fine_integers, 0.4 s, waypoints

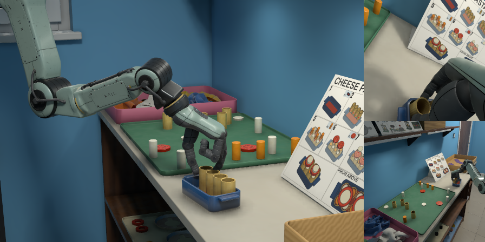R 286 -494 62, 0 2 -100, 68 -73 -2, 16, tips 20 31 149, 21 79 150, 8 54 76, -14 52 68. Base. Camera -686 -1455 501, 66 71 -23, 73 -68 -2
28617,-49416,6229,-29031,-11493,-67,1620,2049,3106,14866,2109,7861,15025,837,5411,7579,-1425,5215,6770,0,0,0

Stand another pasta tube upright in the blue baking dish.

28623,-49422,6206,-29030,-11492,-67,2013,2041,2904,14872,2088,8120,15038,838,5366,7603,-1428,5223,6772,-1,1,0
